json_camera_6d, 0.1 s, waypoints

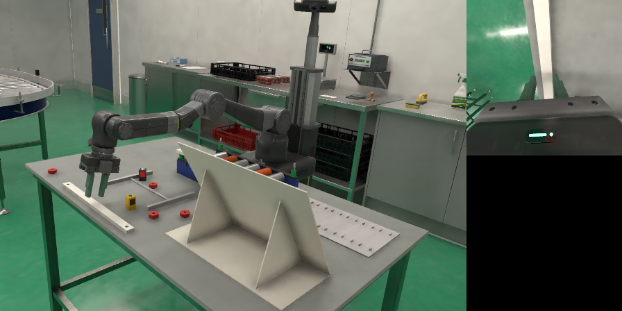R -435 118 1239, -23 96 14, 68 5 74, 33. Base. Camera 569, 6 -95 -31
{"arm": {"position": [-0.435, 0.118, 1.239], "rotation": [-0.702, -0.259, 0.663, 0.675, 0.051, 0.736], "gripper": 0.033}, "base": [0.000, 0.000, 0.000]}

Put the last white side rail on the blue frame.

{"arm": {"position": [-0.434, 0.118, 1.240], "rotation": [-0.702, -0.260, 0.663, 0.678, 0.042, 0.734], "gripper": 0.033}, "base": [0.000, 0.000, 0.000]}
